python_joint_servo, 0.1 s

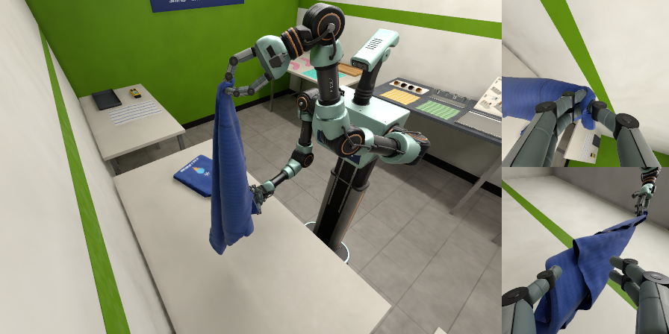R joints -1 -7 80 139 -63 -110, 534 -70 1133, 58 52 63, -15 -69 71, 69, tips 0 -44 146, 12 43 147, -12 43 146. L joints 105 -19 59 11 -103 167, 644 -19 1681, 76 -41 -50, 31 -45 84, 0, tips 0 7 146, 12 -6 148, -12 -6 148. Torso joints 849. Base. Camera 912 438 1895, -44 -61 -67, -81 59 0
right.servo_j([-0.024, -0.114, 1.392, 2.422, -1.104, -1.916])
right.gripper.move(0.069)
right.move_thumb(0.000, -0.044, 0.146)
right.move_index(0.012, 0.043, 0.147)
right.move_middle(-0.012, 0.043, 0.146)
left.servo_j([1.836, -0.324, 1.033, 0.199, -1.798, 2.912])
left.gripper.move(0.000)
left.move_thumb(0.000, 0.007, 0.146)
left.move_index(0.012, -0.006, 0.148)
left.move_middle(-0.012, -0.006, 0.148)
torso.move(0.849)
base.move(0.000, 0.000, 0.000)

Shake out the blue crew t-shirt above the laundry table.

right.servo_j([0.051, -0.115, 1.271, 2.444, -1.204, -2.093])
right.gripper.move(0.065)
right.move_thumb(0.000, -0.040, 0.146)
right.move_index(0.012, 0.041, 0.147)
right.move_middle(-0.012, 0.039, 0.146)
left.servo_j([1.835, -0.324, 1.035, 0.199, -1.799, 2.912])
left.move_thumb(0.000, -0.026, 0.125)
left.move_index(0.012, 0.020, 0.133)
left.move_middle(-0.012, 0.019, 0.133)
